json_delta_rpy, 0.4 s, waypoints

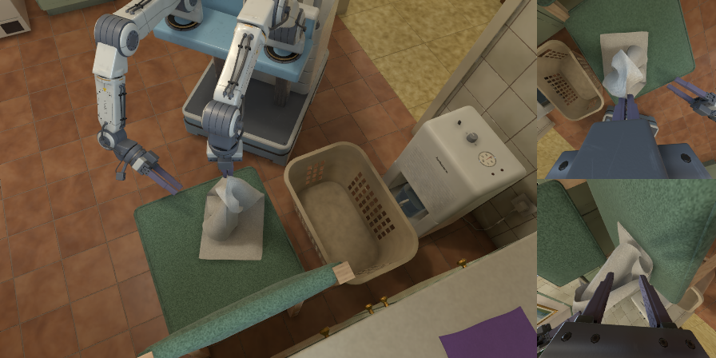R 830 39 593, 21 90 -37, -63 -17 -76, 46. L 798 213 767, 0 0 -100, 39 -92 0, 2. Camera 1167 431 1606, -42 -12 -90, -36 93 4

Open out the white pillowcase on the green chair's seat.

{"right": {"position": {"x": -15.7, "y": 36.7, "z": -32.8}, "rotation": {"roll": -9.1, "pitch": -25.9, "yaw": 22.5}}, "left": {"position": {"x": 0.1, "y": -0.1, "z": 0.1}, "rotation": {"roll": 0.0, "pitch": 0.0, "yaw": -0.1}, "grip": 0.00}}
